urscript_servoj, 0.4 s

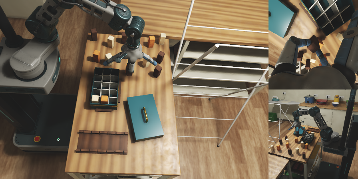R joints -64 80 30 84 -1 66 -109, 556 32 150, 1 1 -100, -7 100 1, 29, tips 0 -24 157, 126 0 136, 0 25 157, -126 0 136. Torso joints 595. Base. Camera 492 -594 1011, 9 49 -87, 100 0 10
servoj([-1.1205, 1.4019, 0.5264, 1.4648, -0.0225, 1.1459, -1.9004])
rq_move(208)
set_thumb([0.000, -0.024, 0.157])
set_index([0.126, 0.000, 0.136])
set_middle([0.000, 0.025, 0.157])
set_ring([-0.126, 0.000, 0.136])
set_torso([0.595])
set_base([0.000, 0.000, 0.0000])

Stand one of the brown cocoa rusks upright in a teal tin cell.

servoj([-1.2162, 1.6116, 0.3643, 1.7243, -0.0040, 1.0515, -1.9619])
rq_move(232)
set_thumb([0.000, -0.021, 0.156])
set_middle([0.000, 0.021, 0.155])
